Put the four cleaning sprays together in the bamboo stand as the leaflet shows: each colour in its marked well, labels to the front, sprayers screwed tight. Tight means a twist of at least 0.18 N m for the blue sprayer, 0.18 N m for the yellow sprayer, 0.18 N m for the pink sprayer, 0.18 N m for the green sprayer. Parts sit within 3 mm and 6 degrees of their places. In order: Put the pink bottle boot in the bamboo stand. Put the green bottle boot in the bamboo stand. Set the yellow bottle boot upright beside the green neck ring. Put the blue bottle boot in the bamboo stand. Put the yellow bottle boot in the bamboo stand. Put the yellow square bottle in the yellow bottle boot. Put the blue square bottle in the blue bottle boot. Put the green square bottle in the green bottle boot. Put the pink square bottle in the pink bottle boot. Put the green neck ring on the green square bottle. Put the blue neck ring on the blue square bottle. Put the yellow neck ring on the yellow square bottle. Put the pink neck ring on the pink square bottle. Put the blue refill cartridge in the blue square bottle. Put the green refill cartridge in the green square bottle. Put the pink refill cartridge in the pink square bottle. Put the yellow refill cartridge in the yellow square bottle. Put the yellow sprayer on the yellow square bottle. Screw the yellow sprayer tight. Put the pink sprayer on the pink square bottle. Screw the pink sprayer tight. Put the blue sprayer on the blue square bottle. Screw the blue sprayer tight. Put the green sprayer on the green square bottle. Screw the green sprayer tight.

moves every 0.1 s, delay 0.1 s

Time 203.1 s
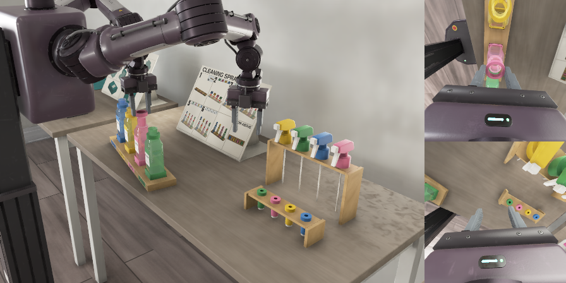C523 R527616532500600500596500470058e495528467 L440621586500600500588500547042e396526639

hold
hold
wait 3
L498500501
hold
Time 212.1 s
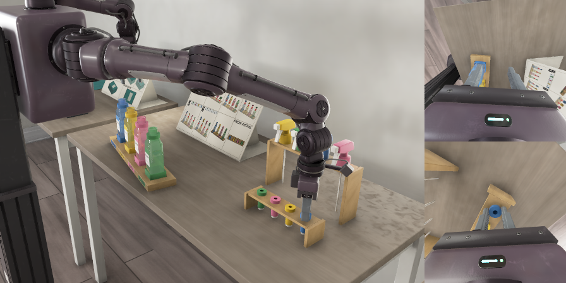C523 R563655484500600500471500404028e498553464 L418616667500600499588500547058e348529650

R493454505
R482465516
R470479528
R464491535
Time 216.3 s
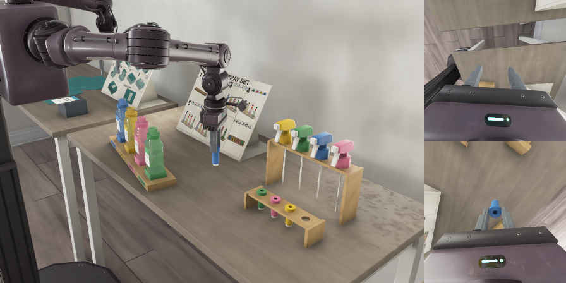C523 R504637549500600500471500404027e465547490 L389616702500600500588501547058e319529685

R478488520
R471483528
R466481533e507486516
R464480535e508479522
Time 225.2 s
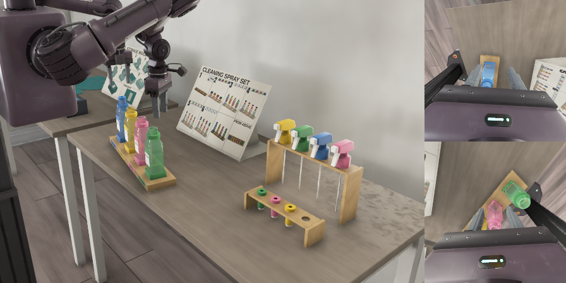C523 R459619576500600500471500404050e481519512 L408616659500600500588501547058e338529642

R498499501 B496484500
hold
hold
hold
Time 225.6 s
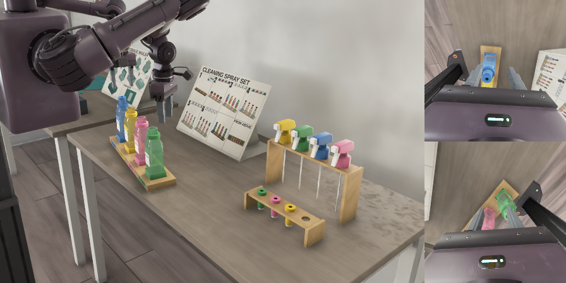C523 R463619568500600501471500404050e485519504 L412615650499600500588501547058e342529634

hold
hold
hold
hold
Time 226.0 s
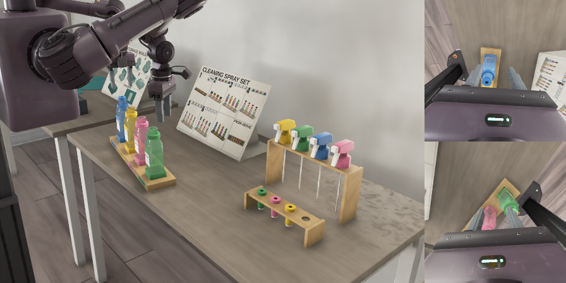C523 R463619569500600500471500404050e485519503 L412616651500600499588501547058e342529634

hold
hold
R501499498
R506499494
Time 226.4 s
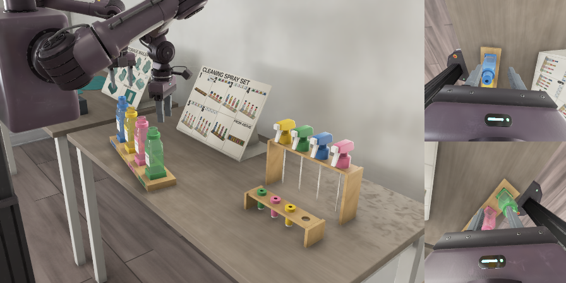C523 R463619569500600500471500404050e485519503 L412616652500600499588501547058e342529634

R518500485
R530501477
R537502472
R540502470e508501470
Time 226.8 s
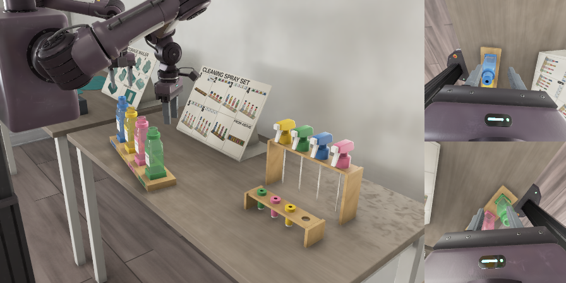C523 R472619562500600500471500404050e489520493 L412616651500600499588501547058e342529634

R541506470e506501472
R540510471e509511473 L499499499
R539516471e511520474
R539521471e511525477
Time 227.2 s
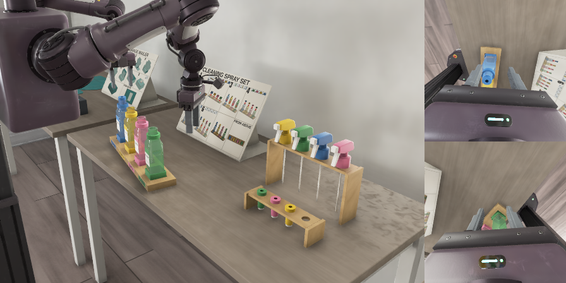C523 R491623550500600500471500404050e493524479 L412616651500600499588500547058e342529634

R539522472e509524479
R538522472e507525481
R537522472e505523483
R537522472e503518487
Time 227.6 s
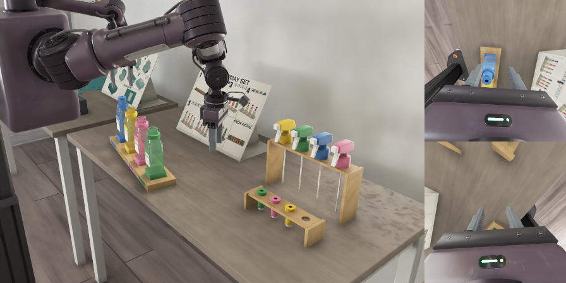C523 R508633537500600500471500404050e496535469 L412616651500600499588501547058e342529634

R537522472e503521490
R537522473
R538522473e502518496
R537521474e502518499
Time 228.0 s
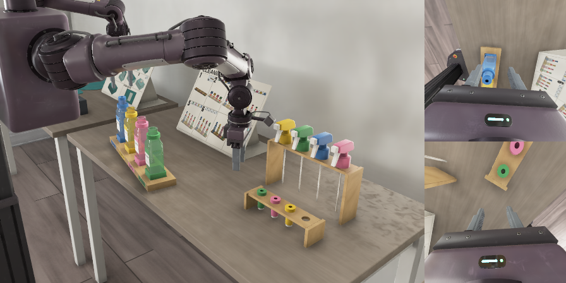C523 R523642527500600500471500404050e496541465 L412616651500600499588500547058e342529634

R529517478
R521512484
R513507489e501512504
R506503495e501509502
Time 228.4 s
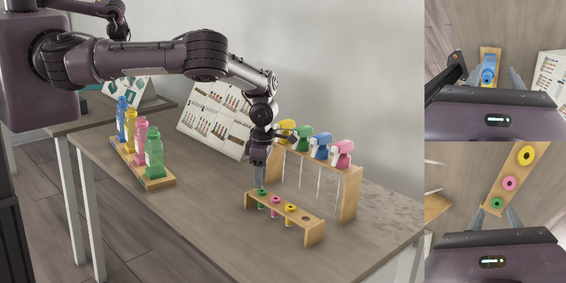C523 R538651517500600500471500404050e497548464 L412616651500600500588501547058e342529634

R501501497e501504502
Re501501503
hold
R499499500
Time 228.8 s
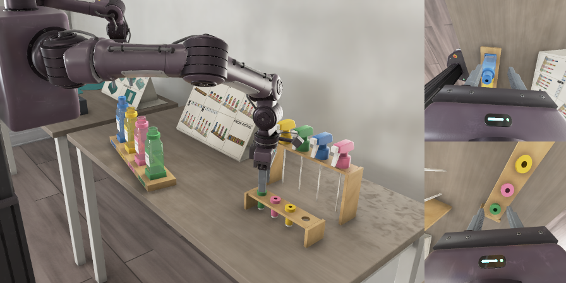C523 R539652516500600500471500404050e497549464 L412616651500600500588500547058e342528634

hold
hold
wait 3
R498499500
hold
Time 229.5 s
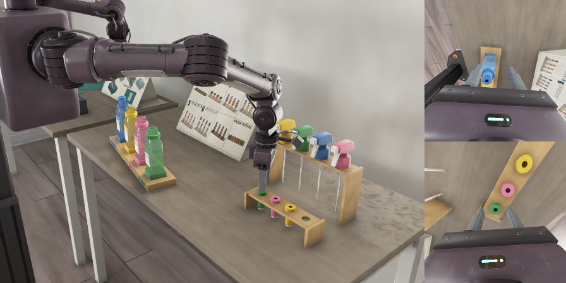C523 R539652516500600500471500404050e497548464 L412616651500600500588501547058e342528634

hold
hold
R497505500
R495510500
R496510499
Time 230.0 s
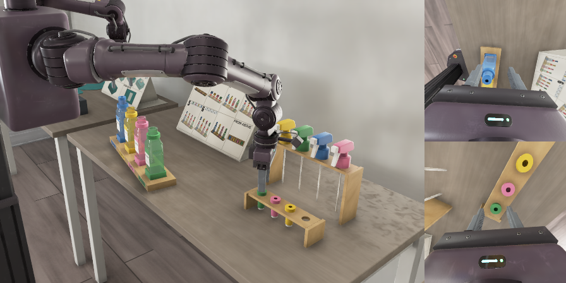C523 R538652516500600500471500404050e497549464 L412616651500600500588501547058e342528634

R498508500
R499506500
R499504499
hold
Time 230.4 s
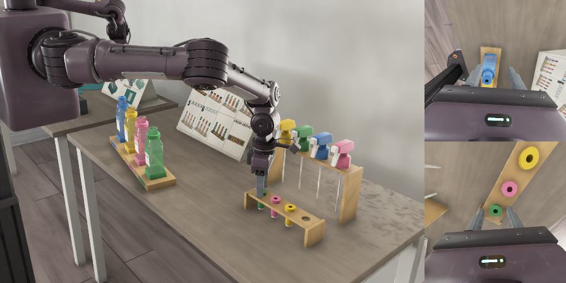C523 R538657517500600500471500404050e497551465 L412616651500600500588501547058e342528634

R499500499
hold
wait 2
R499499500500501500471
hold
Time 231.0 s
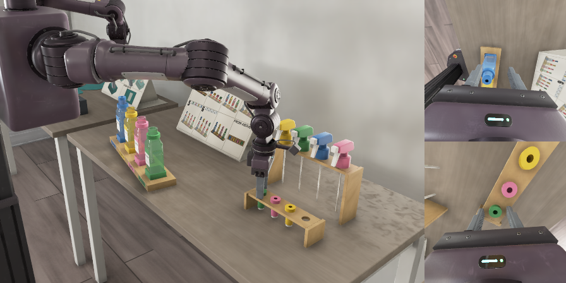C523 R538657517500600500470500405050e497551465 L412616651500600500588501547058e342528634

hold
hold
hold
hold
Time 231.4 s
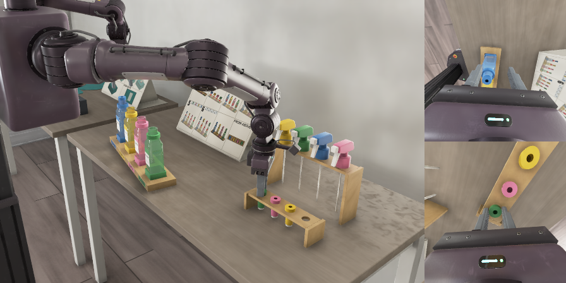C523 R538657517500600500470500405028e497551465 L412616651500600500588501547058e342528634

hold
hold
R499491499
R499477499500500500490
R498465500
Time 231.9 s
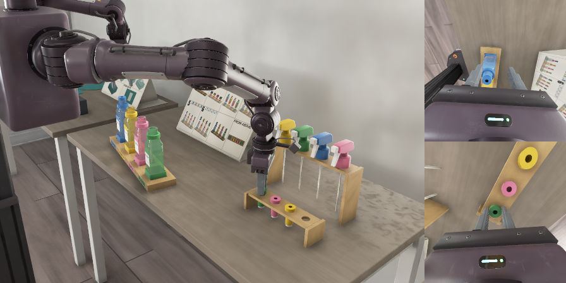C523 R538655517500600500470500405028e497551464 L412616651500600499588501547058e342528634

R495458501
R485460506
R471469514
R462475519
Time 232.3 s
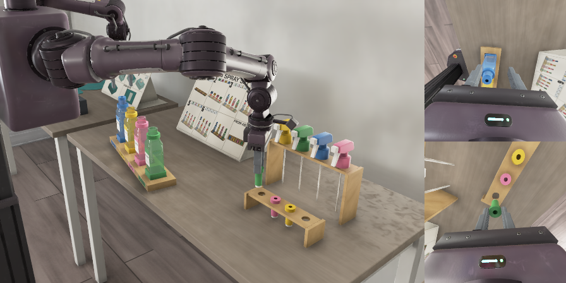C523 R533638519500600500470500405027e496544459 L412616651500600500588501547058e342528634

R459477521e499485507
R458477522e499481512
R458476522e499481514
R457476521e498479516
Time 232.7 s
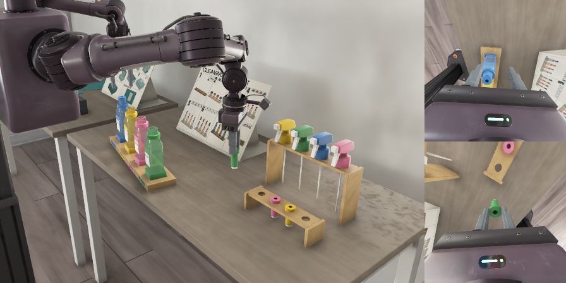C523 R513626530500600500470500405027e495536461 L412616651500600499588501547058e342529634

R458477521e497477518
R458477521e496477521
R458477521e495476523
R458477521e493476524
